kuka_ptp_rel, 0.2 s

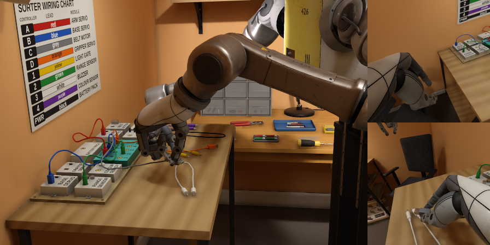R joints 28 44 -49 119 68 -46 36, 492 -25 76, -41 55 -73, 81 59 0, 2, tips 16 37 135, 18 62 137, 7 49 68, -11 47 60. L joints 20 69 -7 117 85 -68 22, 577 364 243, -12 -33 -94, -94 34 0, 11, tips 15 -32 134, 17 -69 135, 7 -47 80, -11 -43 71. Torso joints 760. Base. Camera 703 1172 545, -19 -94 -28, -98 21 -4

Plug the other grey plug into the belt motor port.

R: PTP_REL {A1 0.40, A2 3.92, A3 2.76, A4 6.02, A5 -3.13, A6 -3.34, A7 6.72}
R: GRIP(2.8)
R: SET_thumb({thumb_x -0.3, thumb_y -1.4, thumb_z 0.3})
L: GRIP(10.3)
